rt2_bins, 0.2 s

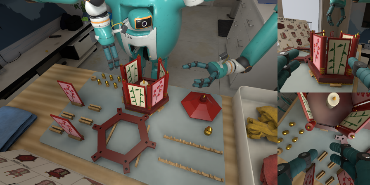R 407 -8 1010, 5 4 -100, 70 71 6, 22, tips 0 -20 145, 12 19 147, -12 19 146. L 302 296 935, 50 -86 0, -86 -50 0, 89, tips 0 54 145, 12 -53 146, -12 -53 147. Base. Camera 796 265 1340, -62 -27 -74, -33 94 -7

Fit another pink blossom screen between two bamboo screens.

0 138 109 128 128 128 99 211 128 128 128 128 128 128 128 128 128 128 128 128 128 128 128 74 128 128 128 128 128 128 128 128 128 128 128 128
